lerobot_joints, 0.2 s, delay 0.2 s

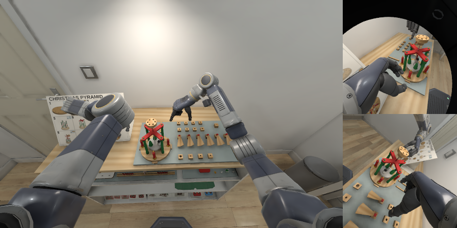R joints 11 67 -36 62 73 -100 -56, 556 -43 186, 0 1 -100, -5 100 0, 62, tips 15 -6 124, 15 98 126, 6 43 75, -10 40 66, -21 39 60. L joints -3 92 108 64 -69 -116 -87, 497 256 152, -43 -44 -79, -72 70 0, 28, tips 15 -25 125, 24 -69 125, 7 -68 126, -10 -40 66, -22 -39 60. Torso joints 630. Base. Camera 119 1 618, 74 0 -67, 1 -100 0
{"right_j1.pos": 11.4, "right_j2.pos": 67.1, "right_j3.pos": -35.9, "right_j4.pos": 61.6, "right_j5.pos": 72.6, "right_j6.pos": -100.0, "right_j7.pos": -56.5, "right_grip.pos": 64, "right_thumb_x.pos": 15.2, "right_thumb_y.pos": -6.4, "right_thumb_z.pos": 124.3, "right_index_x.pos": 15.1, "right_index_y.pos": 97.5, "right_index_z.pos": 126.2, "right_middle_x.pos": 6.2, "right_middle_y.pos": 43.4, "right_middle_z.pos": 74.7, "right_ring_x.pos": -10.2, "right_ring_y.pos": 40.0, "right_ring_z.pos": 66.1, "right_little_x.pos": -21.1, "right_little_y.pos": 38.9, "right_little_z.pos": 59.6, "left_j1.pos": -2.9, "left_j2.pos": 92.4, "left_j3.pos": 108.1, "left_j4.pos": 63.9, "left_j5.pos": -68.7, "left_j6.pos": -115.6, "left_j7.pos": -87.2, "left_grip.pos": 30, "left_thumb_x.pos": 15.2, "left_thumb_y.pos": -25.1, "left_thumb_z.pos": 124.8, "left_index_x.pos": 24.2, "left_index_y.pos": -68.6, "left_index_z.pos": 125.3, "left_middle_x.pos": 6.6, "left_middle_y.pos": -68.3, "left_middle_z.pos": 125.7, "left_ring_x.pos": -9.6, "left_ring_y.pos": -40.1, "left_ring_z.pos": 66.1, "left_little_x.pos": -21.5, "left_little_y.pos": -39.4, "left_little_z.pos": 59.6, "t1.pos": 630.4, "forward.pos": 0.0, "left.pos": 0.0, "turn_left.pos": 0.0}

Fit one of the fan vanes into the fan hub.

{"right_j1.pos": 12.1, "right_j2.pos": 60.6, "right_j3.pos": -37.5, "right_j4.pos": 60.3, "right_j5.pos": 69.4, "right_j6.pos": -95.2, "right_j7.pos": -62.2, "right_grip.pos": 37, "right_thumb_x.pos": 15.2, "right_thumb_y.pos": 13.9, "right_thumb_z.pos": 124.7, "right_index_x.pos": 15.1, "right_index_y.pos": 80.2, "right_index_z.pos": 125.7, "right_middle_x.pos": 6.5, "right_middle_y.pos": 43.0, "right_middle_z.pos": 74.9, "right_ring_x.pos": -10.3, "right_ring_y.pos": 40.8, "right_ring_z.pos": 65.3, "right_little_x.pos": -20.9, "right_little_y.pos": 38.9, "right_little_z.pos": 59.6, "left_j1.pos": -2.9, "left_j2.pos": 92.3, "left_j3.pos": 108.1, "left_j4.pos": 63.9, "left_j5.pos": -68.7, "left_j6.pos": -115.6, "left_j7.pos": -87.2, "left_grip.pos": 30, "left_thumb_x.pos": 15.4, "left_thumb_y.pos": -25.2, "left_thumb_z.pos": 124.8, "left_index_x.pos": 24.2, "left_index_y.pos": -68.7, "left_index_z.pos": 125.3, "left_middle_x.pos": 6.6, "left_middle_y.pos": -68.3, "left_middle_z.pos": 125.7, "left_ring_x.pos": -9.7, "left_ring_y.pos": -40.1, "left_ring_z.pos": 66.2, "left_little_x.pos": -21.2, "left_little_y.pos": -39.4, "left_little_z.pos": 59.0, "t1.pos": 630.4, "forward.pos": 0.0, "left.pos": 0.0, "turn_left.pos": 0.0}
